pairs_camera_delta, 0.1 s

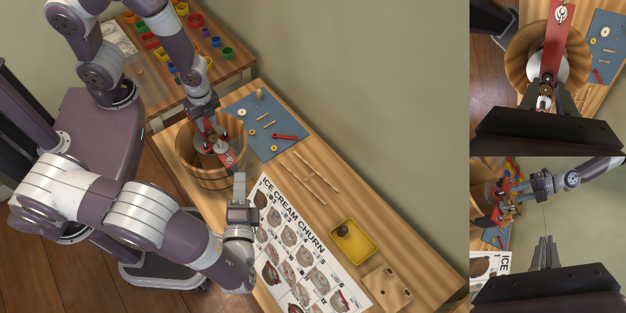R 13 53 765, 3 -86 51, -7 -51 -86, 3. L -87 -103 995, 8 51 85, 84 -50 23, 34. Base. Camera 1078, -8 -51 -86

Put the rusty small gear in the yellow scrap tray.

R: position x=+0 y=+0 z=+0 grip=-3 | L: position x=+1 y=+9 z=+15 | base forward=+0 left=+0 turn_left=+0.0
